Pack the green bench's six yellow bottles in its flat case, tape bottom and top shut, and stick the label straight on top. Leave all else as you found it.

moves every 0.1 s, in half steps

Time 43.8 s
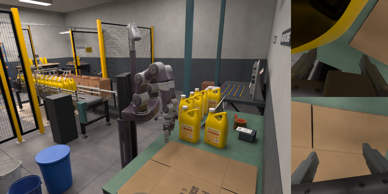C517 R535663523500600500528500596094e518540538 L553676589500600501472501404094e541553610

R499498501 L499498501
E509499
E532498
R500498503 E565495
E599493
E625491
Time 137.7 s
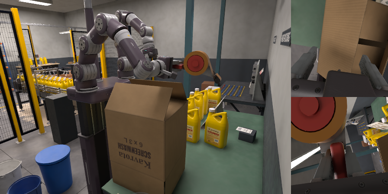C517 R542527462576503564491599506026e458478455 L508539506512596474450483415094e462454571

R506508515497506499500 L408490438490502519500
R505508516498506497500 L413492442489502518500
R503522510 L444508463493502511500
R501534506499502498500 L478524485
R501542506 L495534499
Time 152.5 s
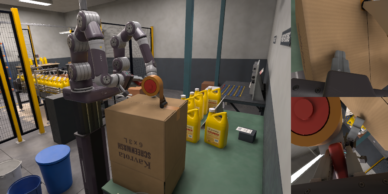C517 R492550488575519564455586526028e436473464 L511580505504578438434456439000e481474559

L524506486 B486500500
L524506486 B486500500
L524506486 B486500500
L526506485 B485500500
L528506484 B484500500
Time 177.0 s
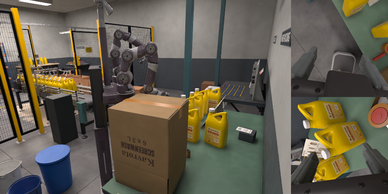C517 R546612560574565517439575474094e509507551 L519565669532594509525500403093e441477648

R517382515568512477500
R518382517578508479500
R518386519585502485500
R516394519585496492500
R514398518585488498500
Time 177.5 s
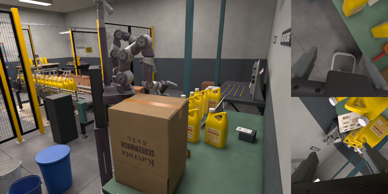C517 R550583565581532548449579534094e498496539 L519565669532594509525500403093e441477648

R512402518586480504500
R510402517581474513500
R507402519577466521500
R506404518571460529500
R504408518563456535500
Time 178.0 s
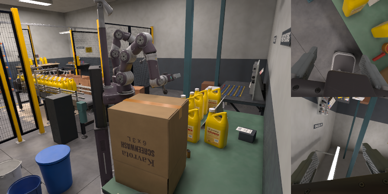C517 R553558569561501579425533557094e498493534 L519565668532594509525500403093e441477648

R502416517555452544500
R500428515547448550500
R501446513537446555500
R501464513528446559500
R501484513518446563500
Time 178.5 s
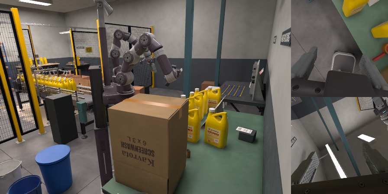C517 R554544573522491597405475519094e503493534 L519565668532594509525500403093e441477648

R499500512509448567500
R499514510498450568500
R499522510492454568500
R499530510484458568500
R498534508478460569500
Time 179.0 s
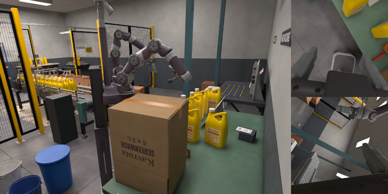C517 R554550575482498598439422487094e516503535 L519565668532594509525501403093e441477648

R498524506483474547500
R497508503493490519500
hold
hold
R498498501
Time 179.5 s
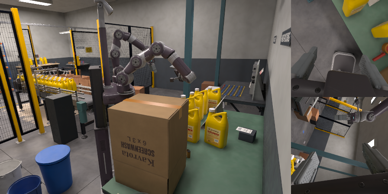C517 R554552576474500597452413487094e520507536 L519565668532594509525501403093e441477648

hold
hold
R499498502
hold
hold
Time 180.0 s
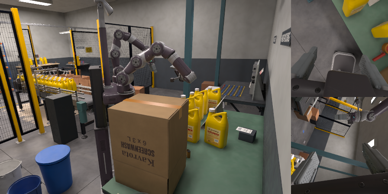C517 R554552576474500597452413487094e520507536 L519565669532594509525501403093e441477648

hold
hold
hold
L503500511503500497500
L513500528508498492500
L526500548516498488500
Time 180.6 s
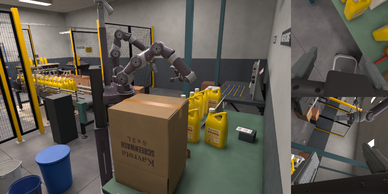C517 R554552576474500597452413487094e520507536 L521565672535593513526503403093e442477648

L540498567524498481500
L554494578528502474500
L565490582529506468500
L574488578528514464500e539508523
L579486562525522459500e544510528
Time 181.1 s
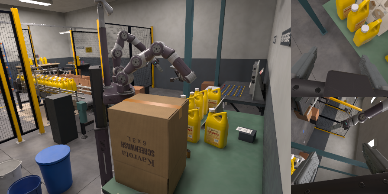C517 R554552576474500597452413487094e520507536 L539564691558576529522519404093e450479652

L577490539517532459500e545514535
L568500516505540460500e546520543
L550518491488550466500e550526555
L522534473474554472500
L488550451457556482500
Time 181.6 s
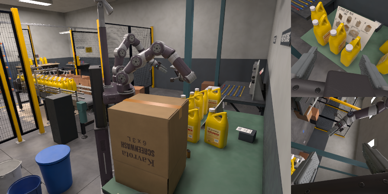C517 R554552576474500597452413487094e520506536 L552569690583555495488509401093e463485665

L451556435444558493500
L414552425432558505500
L384540423426556515500
L364522429424554521500
L355506439425552526500
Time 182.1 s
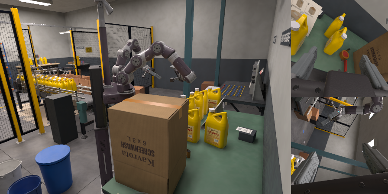C517 R554552576474500597452413487094e520506536 L526578672561536429449450430093e469496685

L355490453428548528500
L368480469436542531500
L385474482445536527500
L407474492457530522500
L433478497469524516500
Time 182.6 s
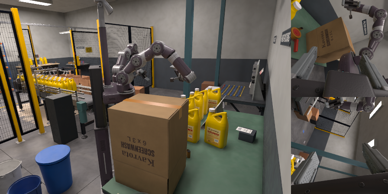C517 R554552576474500597452413487094e520506536 L497573667530505405450416480093e466506699

L461486498481514509500
L482494497
L494498498498504501500
hold
hold
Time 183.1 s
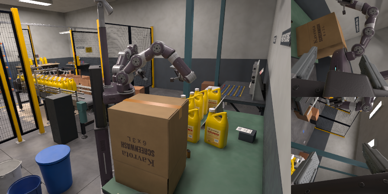C517 R554552576474500597452413487094e520506536 L494572667525500403452413487093e466508701

L521524506
L546550514
L559562518
L562562516
L560562514
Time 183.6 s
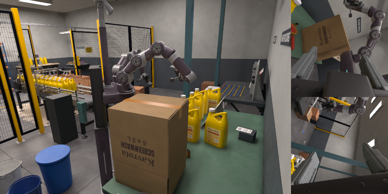C517 R555552576474500597452413487094e520506536 L507585671524500403452413488093e475520705

L555558511
L534536505
L512514501
hold
hold
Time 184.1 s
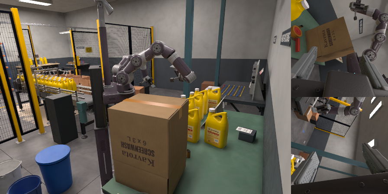C517 R554552576474500597452413487094e520506536 L513592672525500403452413488093e481529706

hold
B499496494
B497490484
B495483472
B492477461
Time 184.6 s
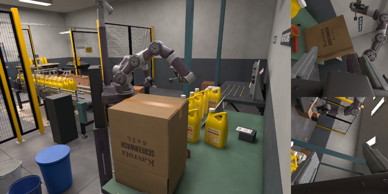C517 R553552565480500598451413490094e518506528 L517592663520500402451413490093e485529700

B490470451
B488465441
B486461434
B485457427
B484454423
